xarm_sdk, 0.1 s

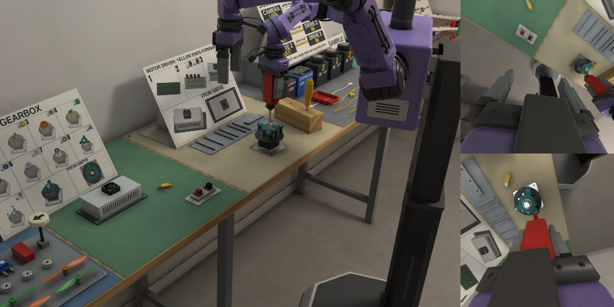R 418 -6 228, 0 1 -100, -86 52 0, 46. L 480 251 374, 0 0 -100, 0 -100 0, 94. Base. Camera 31 1603 895, 27 -83 -48, -95 -32 2
right.set_servo_cartesian([418.1, -5.6, 228.0, -179.9, 0.4, -121.1])
right.set_gripper_position(418)
left.set_servo_cartesian([479.7, 251.2, 374.0, 180.0, 0.0, 0.0])
left.set_gripper_position(850)
base.move(0.0, 0.0, 0.0)

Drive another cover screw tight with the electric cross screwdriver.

right.set_servo_cartesian([419.3, -7.4, 244.8, -180.0, -0.1, -121.2])
right.set_gripper_position(327)
left.set_servo_cartesian([480.5, 250.9, 373.9, 180.0, 0.0, 0.0])
